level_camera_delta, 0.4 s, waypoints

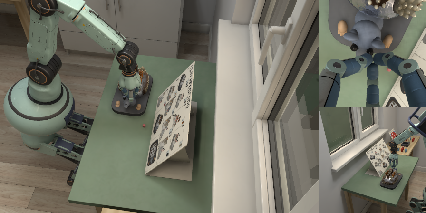R -106 1102 943, 0 100 0, 92 0 -39, 4, tips 0 -9 147, 9 5 147, -9 5 146. Base. Camera 1210, 2 78 63, 100 -2 0

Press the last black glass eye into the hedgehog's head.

R502500502500506500497t500514495i484490492m515491493 B500500500
